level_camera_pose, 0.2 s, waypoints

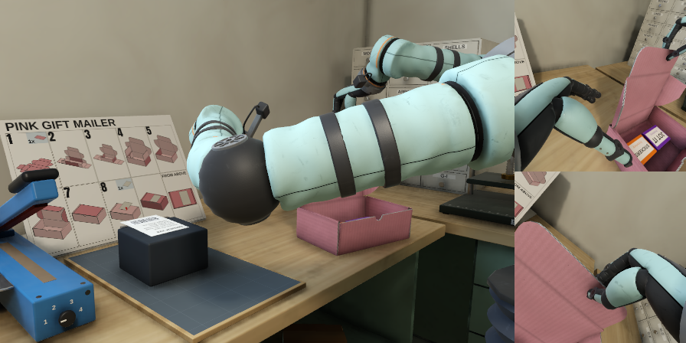R 199 68 1023, -11 97 20, -50 -23 84, 0, tips 13 34 104, 17 43 105, 7 44 105. L 47 143 867, 81 53 27, 32 -1 -95, 81, tips 13 11 103, 18 -88 105, 4 -90 105. Base. Camera 1118, 0 17 98, 100 -1 0
R550517506489597520450477584000t500500500i500500500m500500500 L512536467581553527532499405081t500500500i500500500m500500500 B500500500

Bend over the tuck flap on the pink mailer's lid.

R550517505481593532453463580000t504527485i499482490m497490494 Lt501500500i500498500
